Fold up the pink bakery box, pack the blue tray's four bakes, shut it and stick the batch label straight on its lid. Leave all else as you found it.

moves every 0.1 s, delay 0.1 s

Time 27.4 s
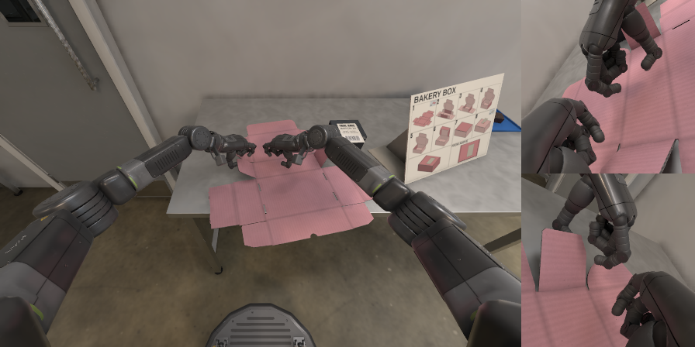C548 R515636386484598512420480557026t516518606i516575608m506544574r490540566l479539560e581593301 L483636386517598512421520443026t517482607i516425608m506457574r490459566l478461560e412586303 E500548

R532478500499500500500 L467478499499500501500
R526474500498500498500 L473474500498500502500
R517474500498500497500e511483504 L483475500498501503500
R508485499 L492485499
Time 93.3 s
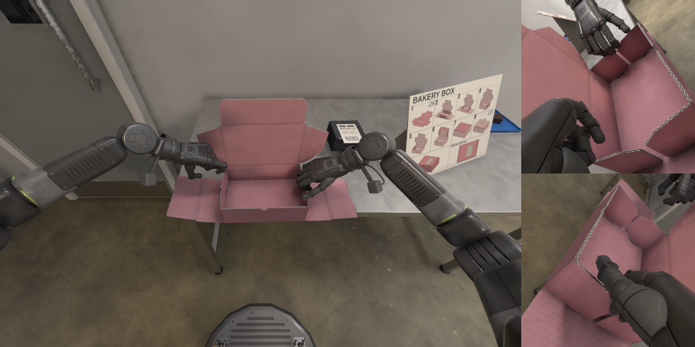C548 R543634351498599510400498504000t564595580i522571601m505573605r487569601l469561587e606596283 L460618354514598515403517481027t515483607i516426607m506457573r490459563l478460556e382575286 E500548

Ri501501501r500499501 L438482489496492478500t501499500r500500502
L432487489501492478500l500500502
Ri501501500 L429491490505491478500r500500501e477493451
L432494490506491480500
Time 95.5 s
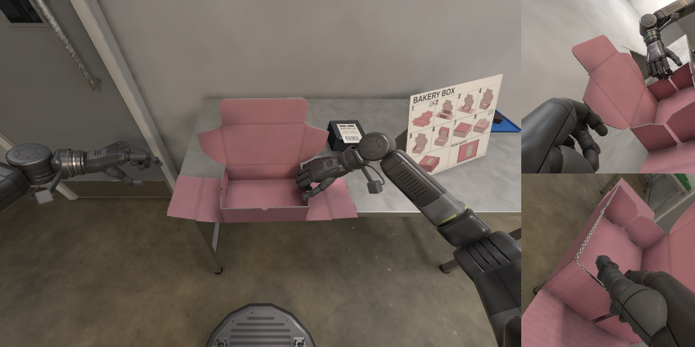C548 R543633351499599511400498504000t564595580i523570600m505573605r487568601l469561587e606596283 L422609347552582522424557467068t517500623i518401625m504433618r488450606l480461587e367571258 E500548

Lt499512500i503494500m500462508r499451517l492437517
Lt499505499i502498500m500483500r500469500l497462498
Lr501488498l500485494
Lt499500500l500494497
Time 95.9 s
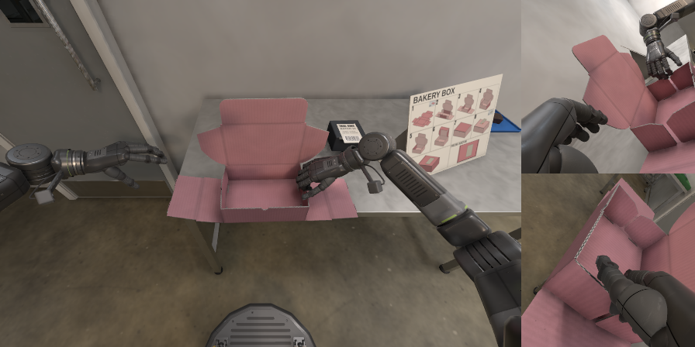C548 R543633351499599511400498504000t564595580i523571600m505573605r487568601l469561587e606596283 L422609347552582522424557467096t516512623i521394624m504395626r487398623l472401605e367571258 E500548

L498506501501500500500t499492502i500510501m500506500r500505499l500503502
L493518502503501499500t500487501i500512501m500512500r500511500l501508504
L489529503505501497500t500486501i500511501m500512500r500511500e508525501
L488533503505502497500t500489500i500511500m500512500r500511500l500509503e512534502
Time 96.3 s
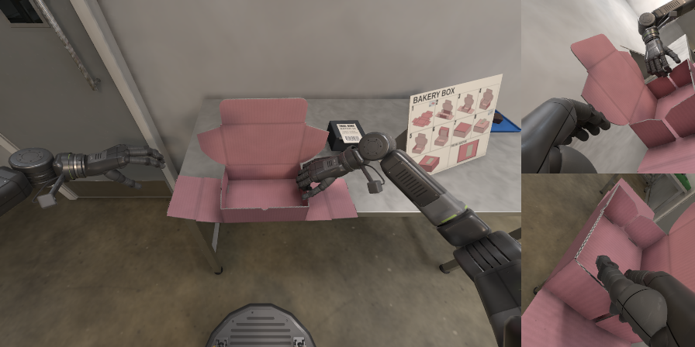C548 R543633351499599511400498504000t564595580i523571600m505573605r487568601l469561587e606596283 L420613348553581523425558469083t515502625i521405625m504403625r487402622l472404606e367572258 E500548

L488533503505502497500t500499500i500502500m500501500l500506502e516537502
L488532503505502498500t500489500i500507500m500503500r500507500l500505501e518536505
Ri500501500 L487533503506502498500t500498500i500501500m500502500r500501500l500503501e519532507
L488533503505502498500t500497500i500504500m500505500r500504500
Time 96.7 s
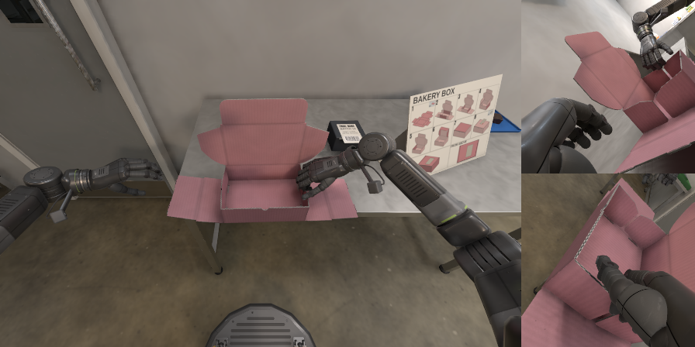C548 R543633351499599511400498504000t564595580i523571600m505573605r487568601l469561587e606596283 L415628349558577528427564477065t515491625i521413626m504410625r487412622l472412609e375589260 E500548

L489531503505502497500t500500499i500503500m500505500l500501500
Ri500500501 L491529503504501498500t500493500i500504500m500502500
L495526502503500498500t501476497i499512499m500506499
L499523502t500496500i500502500m500501500
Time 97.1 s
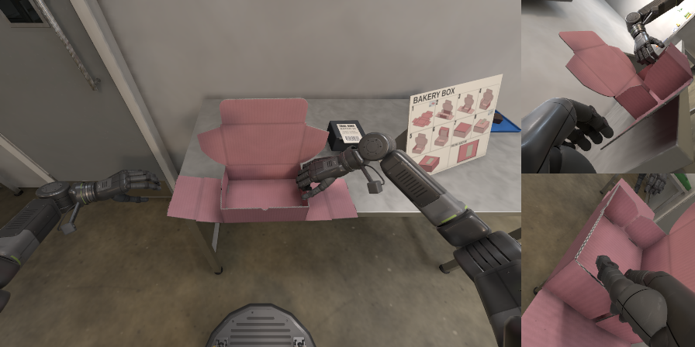C548 R543633351499599511400498504000t564595580i522571600m505573605r487568601l469561587e606596283 L411639350561572532429568482053t515484624i521418625m504414625r487415622l472413609e382596265 E500548

L503519501500499499500t500507500i500497500m500501500
L507516501499498499500
L510513500498498499500
L512510500498498500500
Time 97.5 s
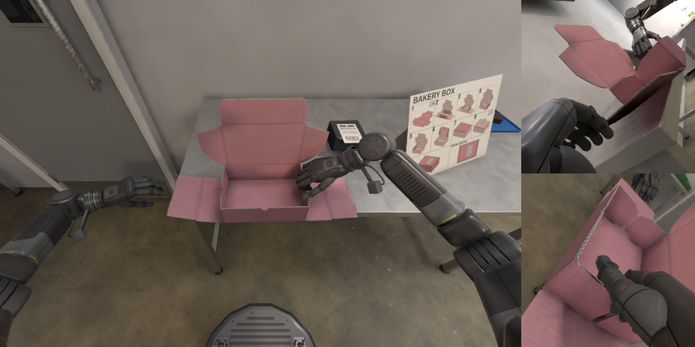C548 R543633351499599511400498504000t564595580i522571600m505573605r487568601l469561587e606596283 L413646350562571533431569480060t515490624i521416625m504416625r487415622l472413609e385600266 E500548

L514507500498498500500
L516505500
L518502500
L519501501
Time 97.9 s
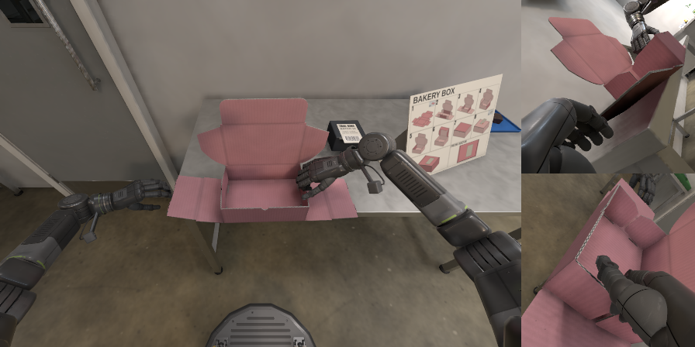C548 R543633351499599511400498504000t564595580i522571600m505573605r487568601l469561587e606596283 L417649350561572532431569478060t515491624i521416625m504416625r487415622l472413609e386602265 E500548

L519498501
L517495501
Ri501500500 L513490501501501500500
L509486502502503501500
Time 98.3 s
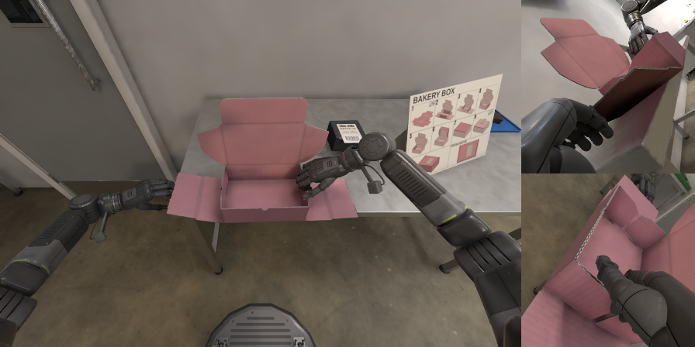C548 R543633351499599511400498504000t564595580i522571600m505573605r487568600l469561587e606596283 L424648350561572532431569478060t515491624i521416625m504416625r487415622l472413609e386603263 E500548

Ri501500501 L507484502503503502500
Rr499501502 L506483502503503502500
L507483502503503501500
L507483502503504500500
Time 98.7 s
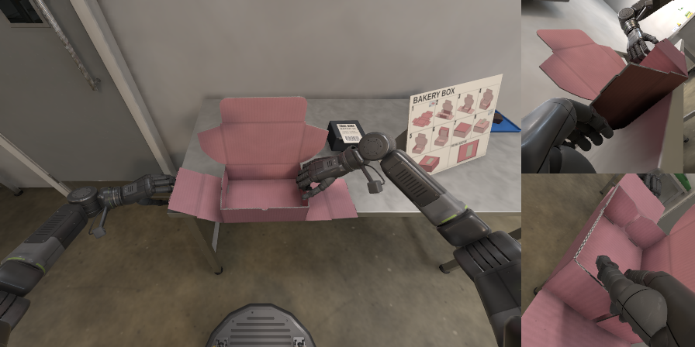C548 R543633351498599511400498504000t564595580i523571600m505573605r487568601l469561587e606596283 L427641351561572533429568484060t515491624i521416625m504416625r487415622l472413609e384601262 E500548

L509485502504504498500
Rr500500501 L510486502505503496500
L511487502505503496500t500501500i500499500m500499500r500499500l500499500
Ri500500502 L512485503504504497500
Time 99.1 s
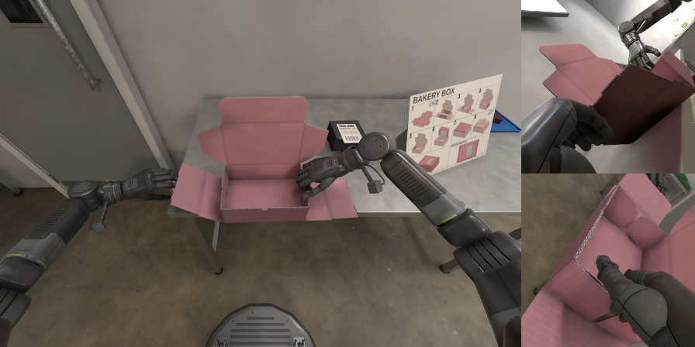C548 R543633351498599511400498504000t564595580i523570600m505573605r487568601l469561587e606596283 L430635352565567534431572491060t515491624i521415625m504416625r487415622l472413609e385602263 E500548

L513482503503505500500
L515479503501506504500
L518475503498507508500t500505500i500495500m500494500r500495500l500497499
L523471504496508511500t500506500m500493500r500494500l500496499
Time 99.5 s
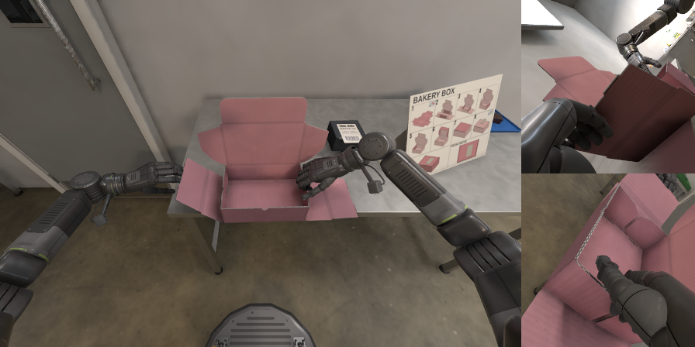C548 R543633351499599511400498504000t564595580i522570600m505573605r487568601l469561587e606596283 L435629352566568531429570498062t515492624i521415625m504415625r487414622l472412609e385601265 E500548

Ri501501501 L529471504496508513500m500493500
L534474504499508512500t500502500i500498500
Rr500501500 L537479504501506509500m500497500l500499500
Ri501501501 L539483503503504506500l501500500e505495515
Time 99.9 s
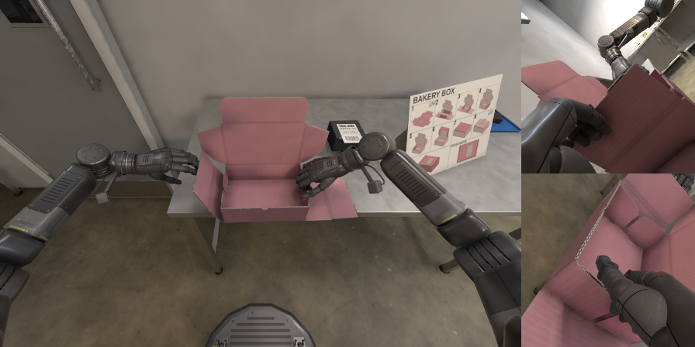C548 R543633351499599511400498504000t564595580i522570600m505573605r488568601l469561587e606596283 L446619354557579522418558504073t515497624i521410626m504409625r487409622l472408608e384594272 E500548

L539488501500498504500e503497508
Rr499500501 L537492497496492502500e499498502
L534496496494490502500m500499500l500499500
L532502497495492504500m500501500
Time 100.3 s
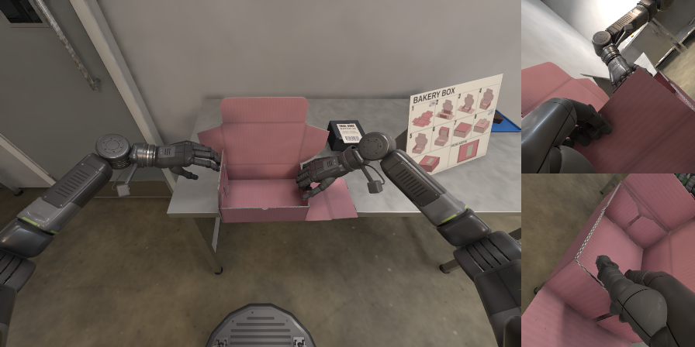C548 R543633351498599511400498504000t564595580i523571600m505573605r488568600l469561587e606596283 L462615353551583523415553497073t515497624i521411626m504407625r487409622l473408608e385593276 E500548

L532508499497495507500m500502500
Rr499501502 L530514500498498509500
L523513500499499508500i500496499
L513508501
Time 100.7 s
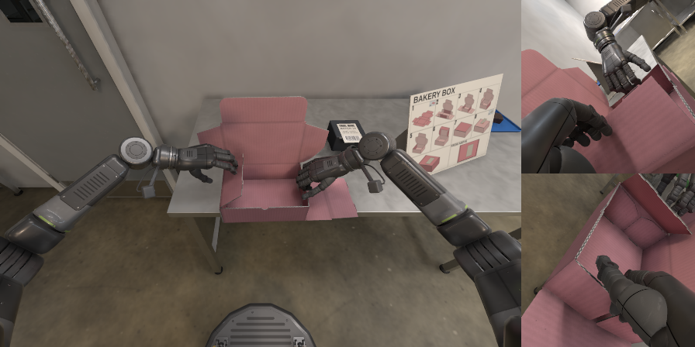C548 R543633351499599510400498504000t564595580i523571600m505573605r487568600l469561587e606596283 L472618353542588522411545491072t515497624i521412626m504409625r487409622l473407608e387592279 E500548

Ri501501500 Li500496499
Li500497500
L500500500
hold
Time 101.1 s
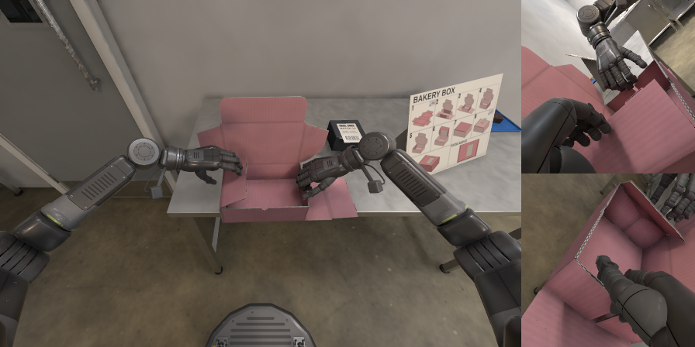C548 R543633351498599511400498504000t564595580i523571600m505573605r487568600l469561587e606596283 L473620353540589522410543491074t515497624i521408625m504409625r487409622l473407608e388593281 E500548

Ri501500501 L501501500500500501500t500497500i501503500m500502500r500502500l500502501
Rr499501502 L505510501499500506500t500495500i501506500m500505500r500505500l500505501
L510520501499500511500t500495500m500505500
Ri501500502 L511526501500500516500t500495500i500507500m500505500r500505500l500505501
L508525501502500518500t500495500i500507500m500505500r500505500l500506500
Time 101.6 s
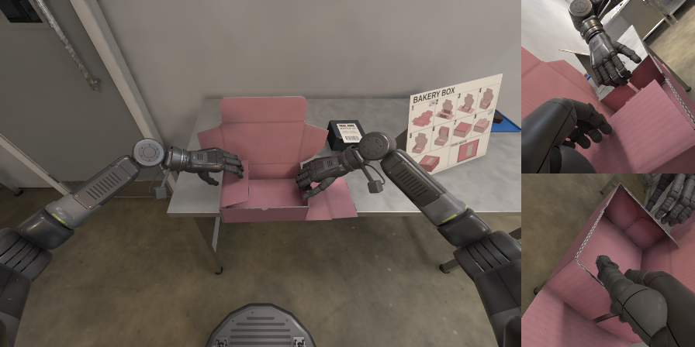C548 R543633351498599511400498504000t564595580i523571600m505573605r487568601l469561587e606596283 L475623353534591521408537491066t515493624i521411625m504413625r487413622l473412609e389592283 E500548

L503519501504501517500t500495500i500507500m500505500r500505500
L500514501504501514500t500496500i500507501m500505500r500505500l500504500
L498510502503501511500t500501500i500501501m500505500r500505500l500504500e503493508
Ri500500501 L498508503502501509500m500505500r500505500l500505500
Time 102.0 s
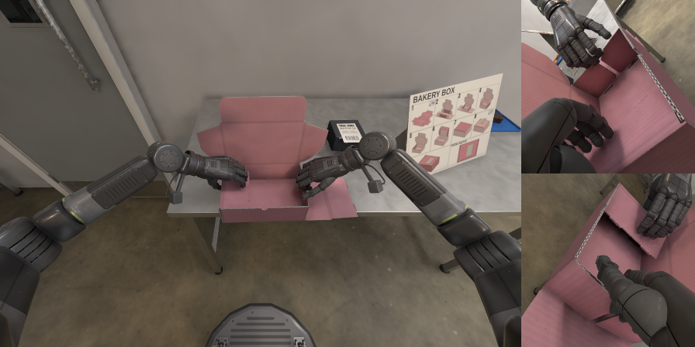C548 R543633351498599511400498504000t564595580i523571600m505573605r487568601l469561587e606596283 L476631353514596525402516492055t515488624i521417625m504418625r487418622l473418609e392591287 E500548

Rr500500501 L498507503502502507500t500501500i499500500m499500500r500504500l500503500
L498507503502502506500t500491500i500505500m500501500
L498506503502501506500
L498505503502501505500m500502500r500501500l500501500
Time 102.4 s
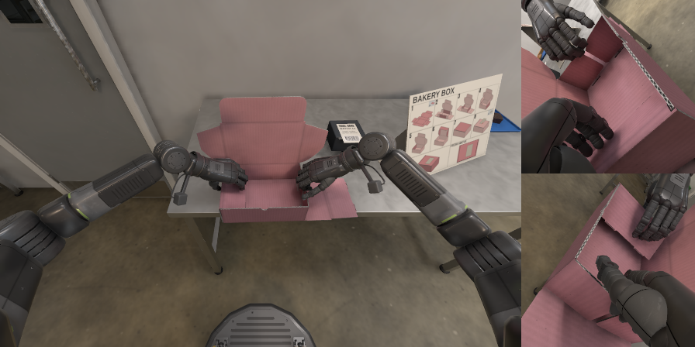C548 R543633351498599511400498504000t564595580i523570600m505573605r487568601l469561587e606596283 L475634354505596528400506495054t515488624i521418626m504420625r488423622l473422609e393589289 E500548

L498504502502501505500t500495499i500506499m500504499r500503500l500503500
Ri501501501 L498504502502501504500t500495499i499506499r500504500l500504500
L498504503502501504500i499506499m500504500r500504500l500504500
L498504503502501503500t500497500i499506500r500503500
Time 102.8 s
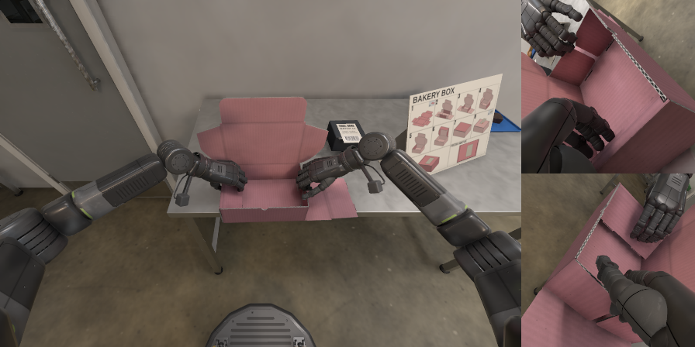C548 R543633351498599511400498504000t564595580i523570600m505573605r487568601l469561587e606596283 L474636355499595530400500497041t515479624i521422625m504424624r488426622l473425609e394589290 E500548

L498503503502501503500t500497500m500502500r500502500l500502500
L498503502501501502500t500497500i500505500m500502500r500502500l500502500
Rr499500500 L498503502501501501500t500497500i500505500m500503500r500503500l500503500
L498503502501501501500t500497499
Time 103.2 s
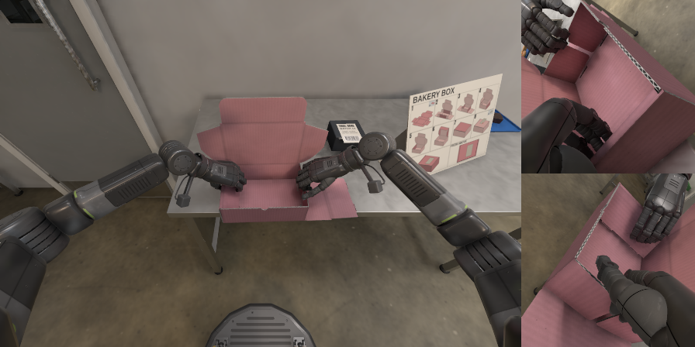C548 R543633351498599511400498504000t564595580i523571600m505573605r487568601l469561587e606596283 L473637356496595532400496498035t515476624i521425625m504427625r488430622l473428609e394589291 E500548

L498503502502501501500t500497499i500505499m500503500r500503500l500502500
Rr500501501 L498503502502501501500t500496499i500505499l500502500
L499502501501501501500t500496500i500505499m500502500r500502500
L499501501t500495500i500505500m500502500
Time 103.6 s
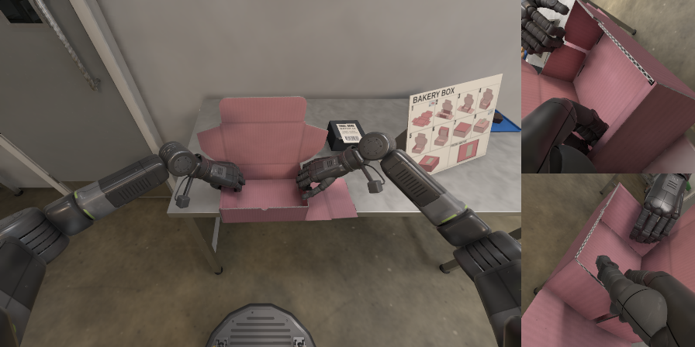C548 R543633351498599510400498504000t564595580i523571600m505573605r487568600l469561587e606596283 L472638356495594535400495499029t515473623i521428625m504430625r488433622l472431609e394589290 E500548

Lt500494499i500505499m500503499r500501500l500502500
Lt500493498i500507499m500503499r500502500l500502500
Rr500500502 Lt501491498i499507499m500504500r500502500l500503500
Lt501491498m500503500
